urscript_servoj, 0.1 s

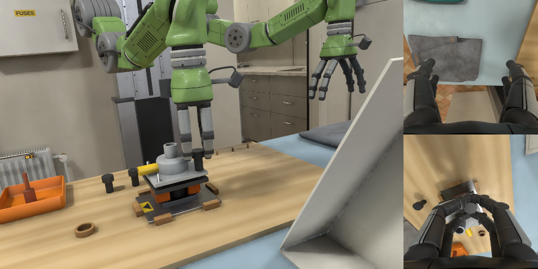R joints -11 34 8 65 127 138 156, 610 -99 115, 0 0 -100, 95 -31 0, 0, tips 19 -4 145, 18 5 146, -18 5 146, -18 -5 146. L joints 25 -8 68 52 122 145 -173, 478 386 153, 0 0 -100, 0 -100 0, 126, tips 18 74 147, 18 -74 147, -18 -74 147, -18 74 147. Torso joints 811. Base. Camera 1091 -290 280, -89 38 -25, 41 91 -9
servoj([-0.1843, 0.5976, 0.1472, 1.1379, 2.2243, 2.4052, 2.7283]) # right
rq_move(255) # right
set_thumb([0.019, -0.004, 0.145]) # right
set_index([0.018, 0.005, 0.146]) # right
set_middle([-0.018, 0.005, 0.146]) # right
set_ring([-0.018, -0.005, 0.146]) # right
servoj([0.4443, -0.1376, 1.1840, 0.9001, 2.1298, 2.5355, -3.0270]) # left
rq_move(0) # left
set_thumb([0.018, 0.074, 0.147]) # left
set_index([0.018, -0.074, 0.147]) # left
set_middle([-0.018, -0.074, 0.147]) # left
set_ring([-0.018, 0.074, 0.147]) # left
set_torso([0.811])
set_base([0.000, 0.000, 0.0000])

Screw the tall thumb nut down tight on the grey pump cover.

servoj([-0.1847, 0.5800, 0.1906, 1.1165, 2.2184, 2.4123, 2.3785]) # right
rq_move(245) # right
set_thumb([0.018, -0.013, 0.146]) # right
set_index([0.018, 0.012, 0.146]) # right
set_middle([-0.018, 0.012, 0.146]) # right
set_ring([-0.018, -0.012, 0.146]) # right
servoj([0.4446, -0.1395, 1.1855, 0.9011, 2.1294, 2.5361, -3.0277]) # left
